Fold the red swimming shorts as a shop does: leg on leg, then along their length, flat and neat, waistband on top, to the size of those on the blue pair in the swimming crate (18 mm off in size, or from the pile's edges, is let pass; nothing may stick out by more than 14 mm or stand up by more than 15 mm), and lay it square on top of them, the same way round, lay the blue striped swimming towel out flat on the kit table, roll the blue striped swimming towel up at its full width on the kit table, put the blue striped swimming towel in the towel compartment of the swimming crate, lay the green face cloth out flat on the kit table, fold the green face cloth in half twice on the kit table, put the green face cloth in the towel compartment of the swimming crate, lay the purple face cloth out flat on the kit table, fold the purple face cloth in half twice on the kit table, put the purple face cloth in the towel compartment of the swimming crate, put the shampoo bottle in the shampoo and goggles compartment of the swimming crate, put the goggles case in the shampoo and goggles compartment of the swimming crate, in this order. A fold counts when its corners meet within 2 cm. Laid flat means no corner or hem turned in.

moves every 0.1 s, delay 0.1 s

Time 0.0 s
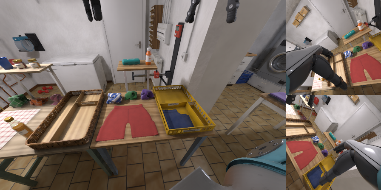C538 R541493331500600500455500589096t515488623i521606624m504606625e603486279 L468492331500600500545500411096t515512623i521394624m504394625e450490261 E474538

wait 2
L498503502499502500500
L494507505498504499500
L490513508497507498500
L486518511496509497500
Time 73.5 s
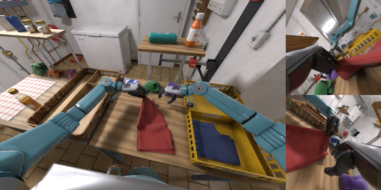C548 R533615347476597509419475552048t515516624i521578625m504579626e602571271 L498608348567574499426567501000t518455622i522442627m503449623e419587288 E509549

R497509500504485503500t500499500m500499500 L501496499
R497509501504486503500 L501496499
R497508501504487503500 L500497499
R497506501503491502500
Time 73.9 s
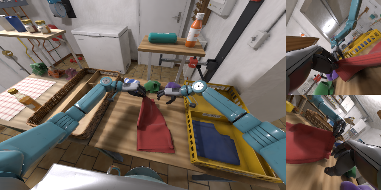C548 R532619348469595509411468532047t515516624i521578625m504578626e596574273 L499607348567574499426567501000t518455622i522442627m503449623e418587288 E509549

R499502500
hold
hold
hold
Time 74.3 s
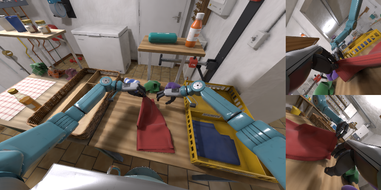C548 R531620348467594509409465524047t515516624i521578625m504578626e593575275 L498606347567574499426567501000t518455622i522442627m503449623e418587288 E509549

R505494498499504499500t500499500i500501500m500501500e511495497 L500496498505501498500
R510487496498507498500t500498500i500502500m500502500 L499492495510503497500
R513484494497508498500 L498490494512503496500
R511484494497508499500t500498500i500502500m500502500 L498490494512503496500
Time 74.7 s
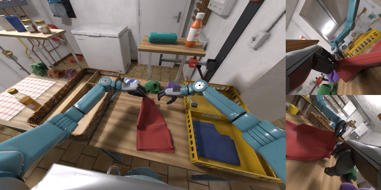C548 R534618347469594509410467529049t515515624i521579625m504578626e598573273 L498605347568573503427568507000t518455622i522442627m503449623e417587287 E509549

R510484494497508499500t500498500i500502500m500502500 L498491494512503496500
R509484494497508498500t500498500i500502500m500502500 L498491494512504496500
R508484494497508498500t500498500i500502500m500502500 L498492494512504496500e495501497
R507483494497508499500t500498500i500502500m500502500 L498492494512503497500
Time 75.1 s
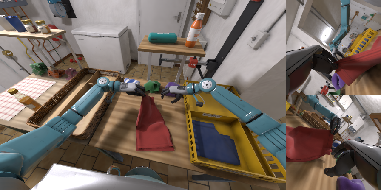C548 R538611344472596508414471541053t515513624i521581625m504581626e605570269 L498601344573567512432569523000t518455622i522442627m504449623e416589285 E509549

R506483494497507499500t500498500i500502500m500502500 L498492494512503497500
R505484494497507498500t500498500i500502500m500502500 L498492493512504496500
R503484494497508498500t500498500i500502500m500502500 L498492493511504496500
R502483494498508499500t500498500i500502500m500502500 L498493493512503496500
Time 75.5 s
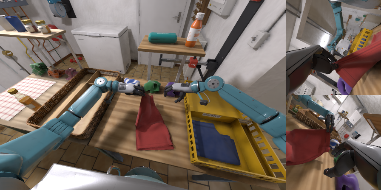C548 R541604342475597507418475552057t515511624i521583625m504583625e611565267 L497597342577561520437567539000t518455622i522442627m504450623e414590283 E509549

R501483494498508499500t500498500m500502500 L498493493512503496500
R500483494497508498500t500498500i500502500m500502500e507487499 L498493493512504496500
R499483494496508499500e506487500 L498493493512504496500
R498483494496508500500t500498500i500502500m500502500 L498493493512503496500
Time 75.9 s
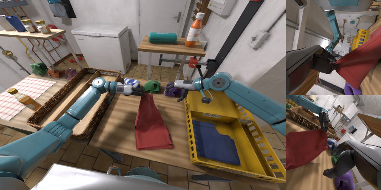C548 R542597339478597507425479562062t515509624i521585625m504585625e614560266 L496594339581552526443562553000t518455622i522442627m504450623e413591280 E509549

R497483494495508499500 L498494492512503496500
R497483494495508499500t500498500 L497494493512503496500
R495483493495508499500i500501500 L497494492512504496500
R495483493495509500500t500498500i500502500m500501500 L498494492512504496500
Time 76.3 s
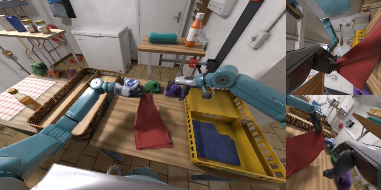C548 R541589337480598503432484572065t515507624i521587625m504587625e616556266 L496590336585542531449555566000t518455622i522442627m504450623e413593278 E509549

R493482493495509500500 L498493492512503496500
R493482492495508500500m500502500 L497494492512503497500
R492482492496508499500 L497495491512503497500
R491482492496508499500t500498500i500501500m500502500 L497495491512503496500
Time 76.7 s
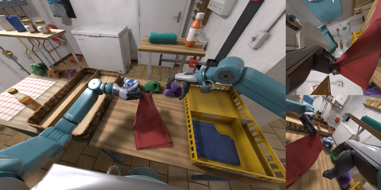C548 R538582333480598498442490581068t515505624i521589625m504588625e615553268 L495588333589532534455544577000t518455622i522442627m504451622e412594276 E509549

R489482492495508499500 L497495491512504496500
R488482492495508500500i500502500 L497495492512504496500e496500497
R488482492495508500500m500501500 L497495492512503496500
R488483492496508499500 L498495492511503497500
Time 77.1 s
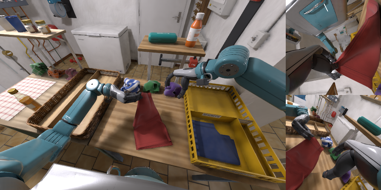C548 R534574329481598494453496588071t515504625i521590626m504590625e613549272 L493585329592521534461532586000t518455622i522442627m504451622e411594274 E509549

R492489495497505499500 L498497494507502498500
L499499498
hold
hold
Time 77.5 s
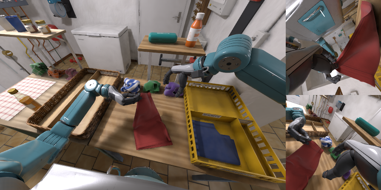C548 R530570327481598491459500591072t515503625i521591626m504590625e610546276 L493583327593514533464523590000t518454622i522441627m504451622e411595273 E509549

hold
hold
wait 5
R498498497500499501500 L499499496503501500500
R495495494499498502500 L498497491505502499500
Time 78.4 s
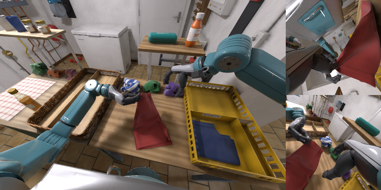C548 R530570327481598491459500591072t515503625i521591626m504590625e610546276 L493583327593514533464523590000t518454622i522441627m504451622e411595273 E509549

R494494493499498502500 L497496489506503499500
R494494494499498502500 L497496490506503499500
R495494494499498502500 L497496490506503500500
R495494494499497502500 L497496490506503500500
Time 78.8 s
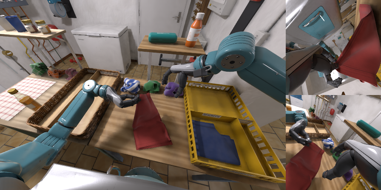C548 R528567324478597489456500590072t515503625i521591626m504590625e610546276 L492582322595511531468516593000t519454622i522441627m504451622e410595271 E509549

R494494493 L497496490506503499500
R494494493499498501500 L497496490506503499500
R495494494499497502500 L497496490506503499500
R495495494499497502500 L497496490506503500500
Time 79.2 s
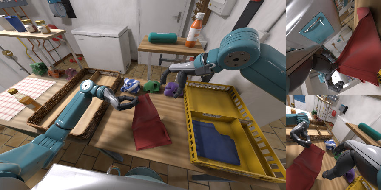C548 R526565321477596487453500588072t515503625i521591626m504591625e610545276 L491580318596507528472507596000t519454622i522441627m504451622e408595270 E509549

R495495494499498502500 L497496490506503500500
R494494493499498502500e500495501 L497496490506503499500
R494494493499497502500 L497496490505503499500m501507496
R495494494499498502500 L498496491505502499500
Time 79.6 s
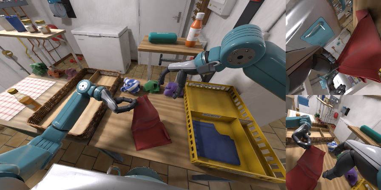C548 R523562319475596485450500587072t515503625i521591626m504591625e610544277 L489578314597505524476499597000t519454622i522441627m504451622e406595268 E509549

L499498494504501500500
hold
L500500500500501500500
hold
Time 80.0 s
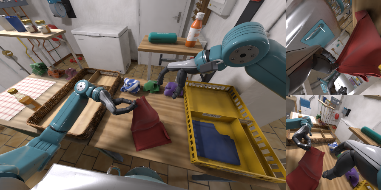C548 R522561317473595484449500586072t515503625i521591626m504591625e610544277 L489577311597504523477495597000t519454622i522441627m504451622e405595267 E509549

R500500500
hold
R500500500500499500500
hold
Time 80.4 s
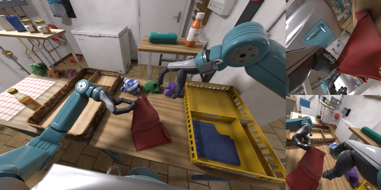C548 R522561317473595484449500586072t515503625i521591626m504591625e610544277 L489577311597504522478496597000t519454622i522441627m504451622e406595268 E509549

hold
hold
hold
hold
hold
